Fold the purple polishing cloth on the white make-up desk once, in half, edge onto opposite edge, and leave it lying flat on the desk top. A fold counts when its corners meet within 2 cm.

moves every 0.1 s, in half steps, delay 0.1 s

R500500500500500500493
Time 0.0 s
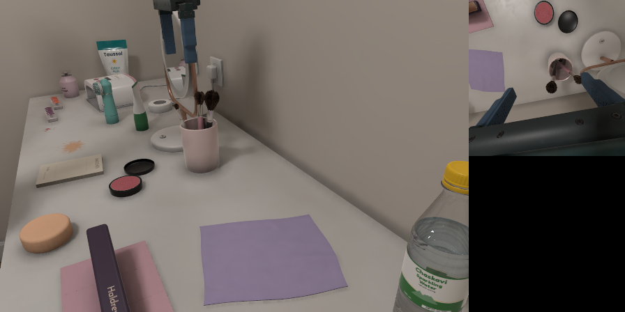C526 R478525416500600500456500590110

R511500490500508500500
R528502471500522500480
R551508451500540500500
R568514437500554500471
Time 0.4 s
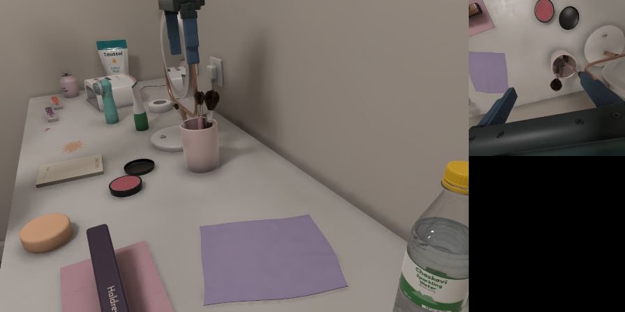C526 R482525413500600500464500593096

R579520428500560500500
R581526425500562500487
R578534426500562500500
R578540426500564500487
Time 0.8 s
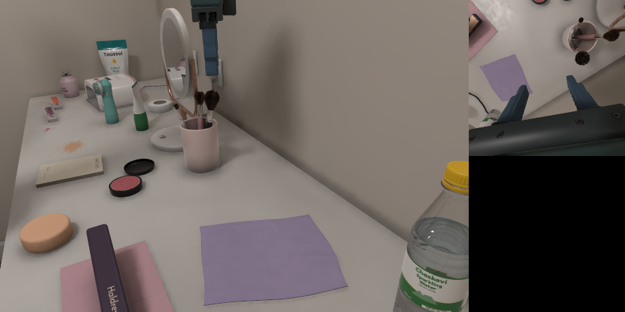C526 R496529400500600500502500600065

R574544428500564500500
R574550430498564499488
R572554434498562499500
R571560436499562497489
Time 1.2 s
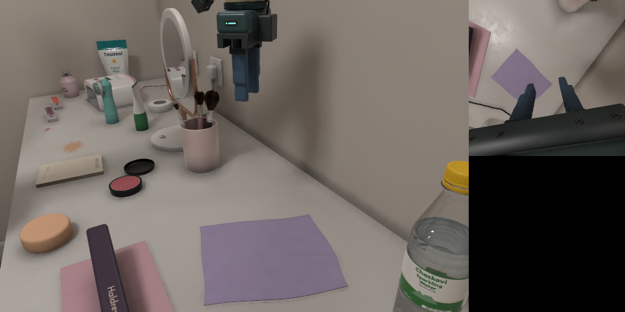C526 R510538386499600500543500590040

R568564437501562498500
R563570439501562498500
R561574442500562500500
R559578443500564500500
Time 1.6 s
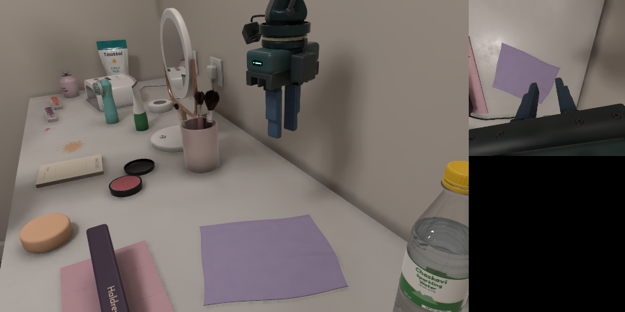C526 R523551374500600500576500565029

R554582448500564500500
R554588450498564499500
R544580461498554499500
R532566468499544497500
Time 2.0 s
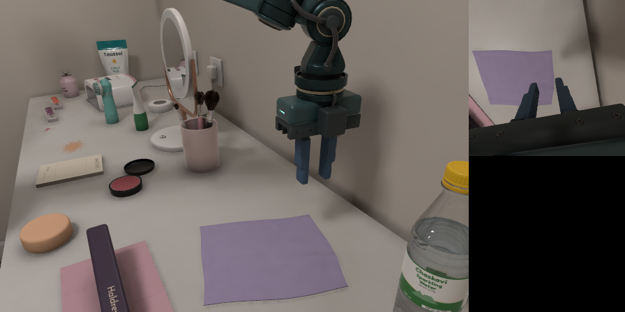C526 R534567364499600500596501529029

R519542482501528498500
hold
R503504499
hold
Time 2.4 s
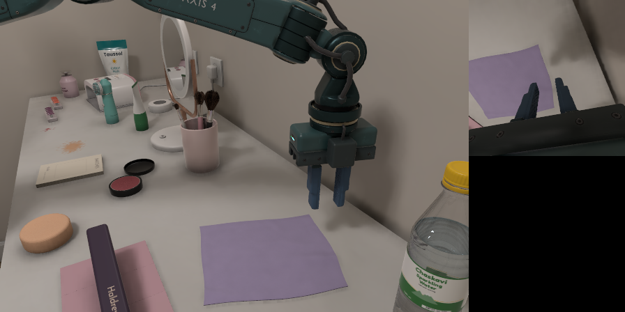C526 R537574361500600500599500512029

hold
R497526497
R494552493
R494574493
R497570497
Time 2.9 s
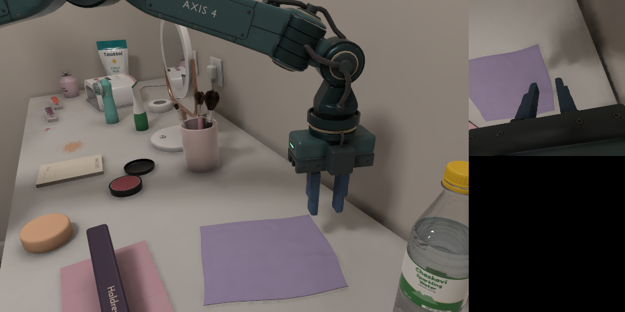C526 R537578361500600500599500513029

R498556499
R498536499
R500518500
hold
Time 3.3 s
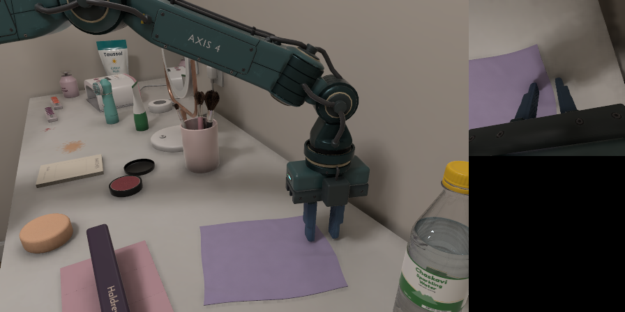C526 R536589360500600500599500513029

hold
R498504499500500500490
R497504501500500500481
R496504500
R496504500500500500474
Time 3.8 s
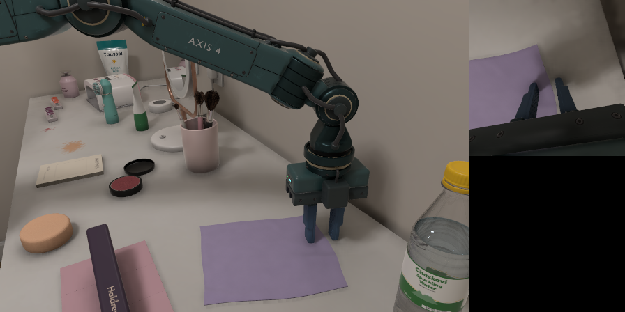C526 R536589360500600500599500513026

R496504500
R496504500
hold
hold
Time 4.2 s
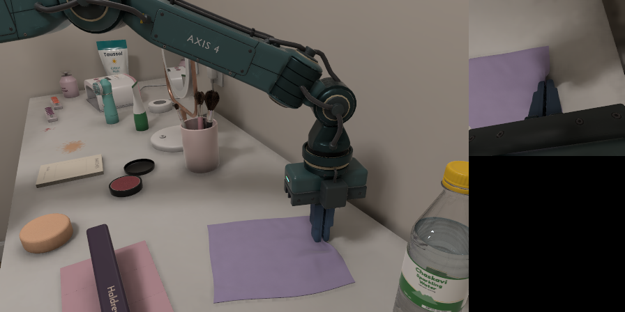C526 R536589360500600500599500513002

hold
R496498500501500489500
R494490499502500477500
R489484499503500469500
R486480498505500465500
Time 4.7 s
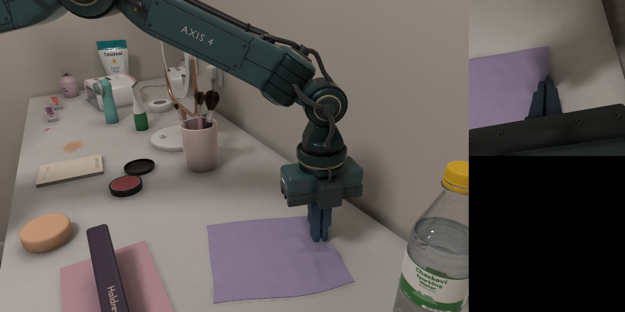C526 R535589360507600500599493513002

R477480498507500461500
R469484497506500459500
R460488495506500459500
R451494493505500456500
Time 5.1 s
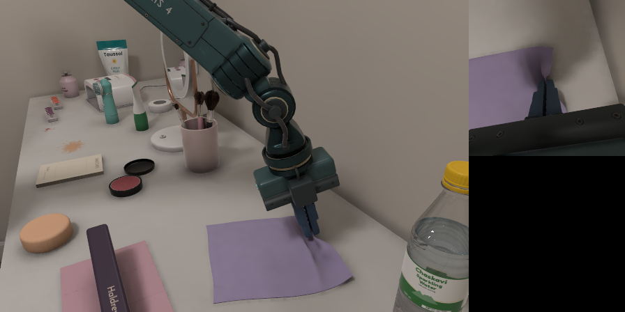C526 R531585360531595504594469512002

R440498492506500459500
R429502492503500469500
R423502491501500483500
R418502491500500496500
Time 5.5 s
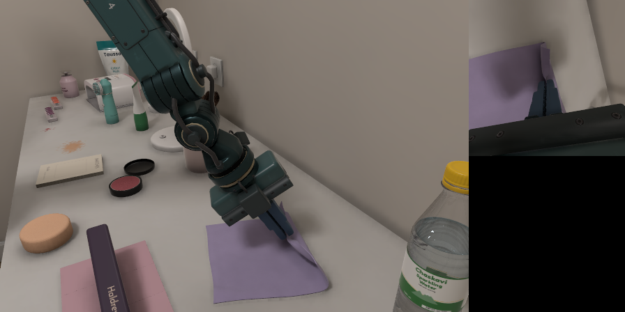C526 R520585358554584507583445511002

R421502490499500506500
R443502494
R473502497
hold
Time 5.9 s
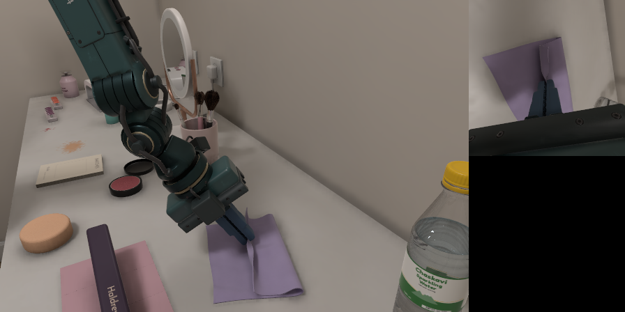C526 R506585356554584507583446511002

hold
hold
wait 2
R472502498499500511500
R446504497498500519500
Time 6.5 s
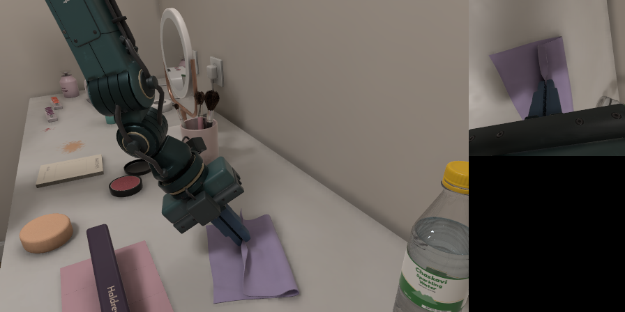C526 R505585356554584507583446511002

R436504495497500521500
R451504497497500516512
R470504497
hold
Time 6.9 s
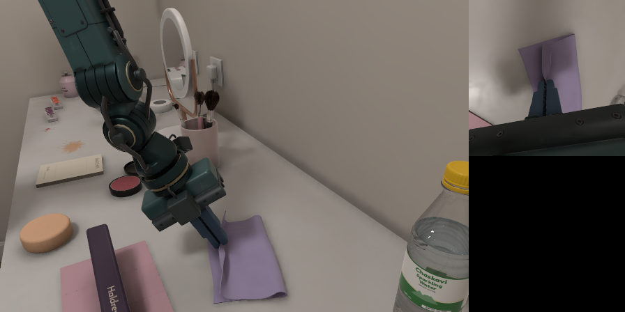C526 R495586356544590505589456512002

hold
hold
R500500500
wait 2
R492484499500500500504
R485464500501500503512
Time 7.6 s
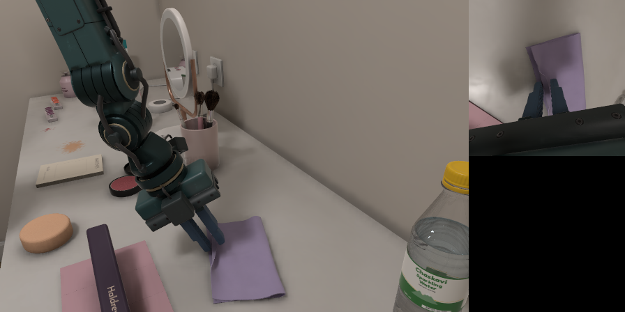C526 R493586355542590505590457512014

R478436501499500511500
R475420506498500519521
R478406514497500525500
R484406521497500527505
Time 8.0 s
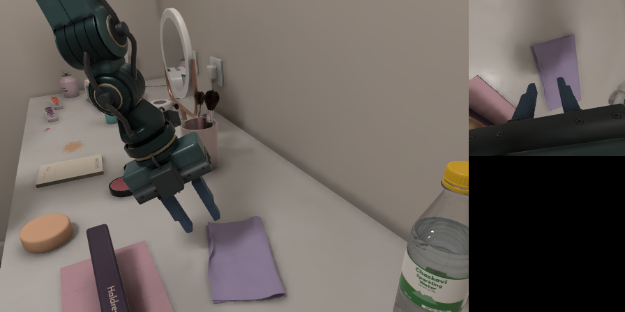C526 R489574356535594505593465512035

R492416523497500527500
R495436520496500523500
R497464512498500514500
hold
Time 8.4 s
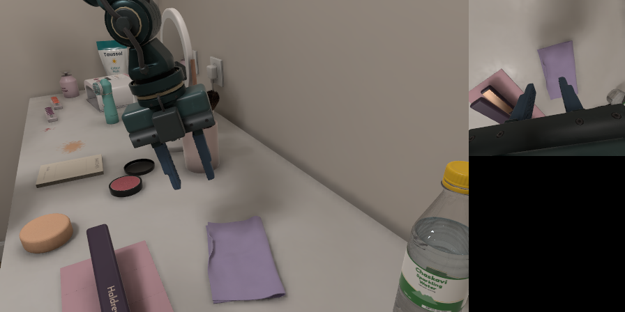C526 R487560359521598503597479512040

hold
R500500500
hold
R500500500
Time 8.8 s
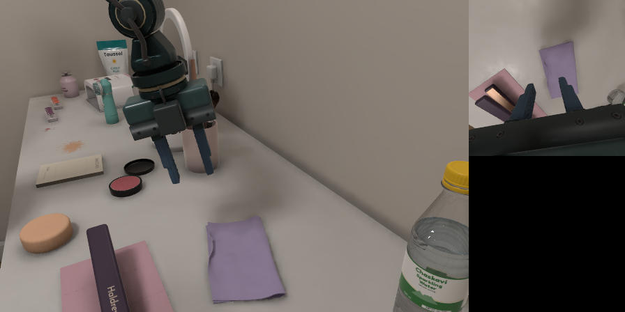C526 R487558360518598502597482513040

hold
hold
hold
hold
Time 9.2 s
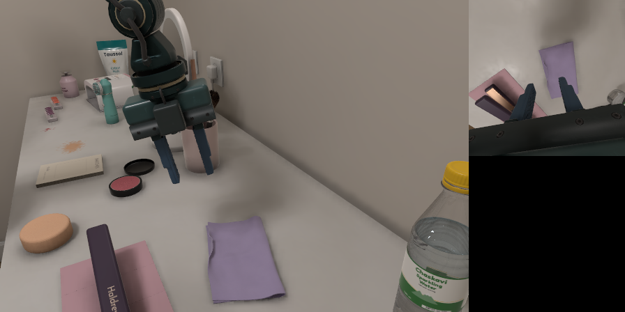C526 R487558360518598502597482513040

done
